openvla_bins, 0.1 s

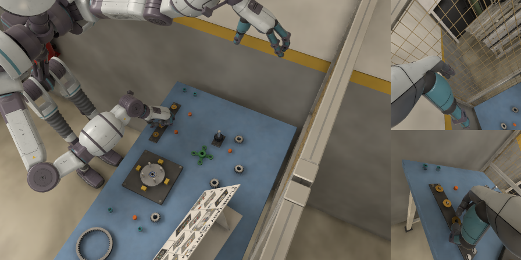R -159 -23 1735, 2 53 85, 98 -18 10, 10, tips 24 35 134, 26 77 136, 9 54 93. L 195 -260 1108, 16 45 88, -90 -30 32, 119, tips 21 14 152, 30 -130 154, 6 -130 154. Camera 1458, -1 -54 -84

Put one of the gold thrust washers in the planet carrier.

128 127 125 128 128 128 0 128 130 128 129 127 128 128 128 128 128 128 128 128 128 128 255 128 128 128 128 128 128 128 128 128
